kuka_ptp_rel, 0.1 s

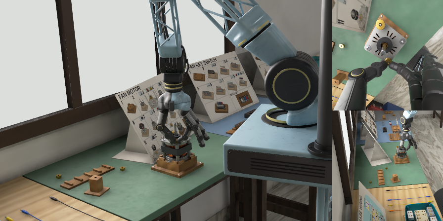R joints -8 39 -42 128 53 32 90, 505 -219 934, 0 1 -100, -96 -27 -1, 2, tips 0 -12 173, 30 104 173, 0 12 175, -30 95 176. Torso joints 580. Base. Camera -184 1257 1524, 42 -86 -29, -90 -42 -6

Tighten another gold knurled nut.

GRIP(0.0)
SET_middle({middle_x 0.0, middle_y 1.0, middle_z 0.8})
